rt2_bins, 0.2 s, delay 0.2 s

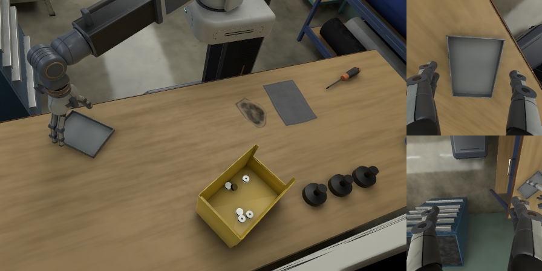R 529 42 1224, 0 0 -100, 0 100 0, 126, tips 0 -75 146, 12 74 147, -12 74 147. L 591 420 905, 1 0 -100, -69 -72 0, 126, tips 0 76 146, 12 -74 147, -12 -74 147. Camera 478 992 1659, -28 -47 -84, -93 35 12

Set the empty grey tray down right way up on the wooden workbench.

0 128 128 128 128 128 128 0 128 128 128 128 128 128 128 128 128 120 124 152 128 128 128 0 128 128 128 128 128 128 128 128 128
